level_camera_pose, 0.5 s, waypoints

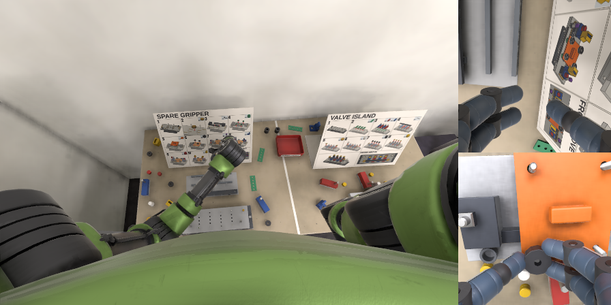R 698 874 187, -7 100 -1, -99 -7 -13, 14, tips 0 -16 145, 12 15 146, -12 16 146. L 2 840 333, -1 100 0, -9 0 100, 22, tips 0 20 146, 12 -19 147, -12 -19 146. Base. Head -4 67. Camera 965, 0 92 39, 100 0 0
R675719297493600499401493487014t500500500i500500500m500500500 L500710333499600500491500600022t500500500i500500500m500500500 B500500500 E500500

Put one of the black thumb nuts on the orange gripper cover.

R674719296493599508435489575000t500515494i500487495m500487495 L501710333499600501491499600022t500499499m500500499
